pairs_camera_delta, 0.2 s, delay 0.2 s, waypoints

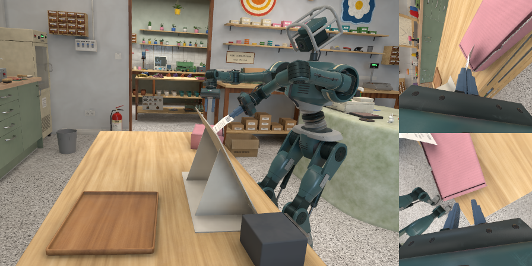R 57 -133 1709, -8 99 -11, -98 -6 18, 27. L 163 -87 1493, -79 59 -14, 48 75 45, 0. Base. Camera 1244, 5 -97 -24

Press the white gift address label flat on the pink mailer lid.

R: position x=-21 y=+1 z=-33 rotation rx=-2.8 ry=-6.6 rz=+1.0 grip=-1 | L: position x=-70 y=-15 z=+68 rotation rx=-11.5 ry=+9.5 rz=+10.7 grip=-1 | base forward=+0 left=+0 turn_left=+0.0
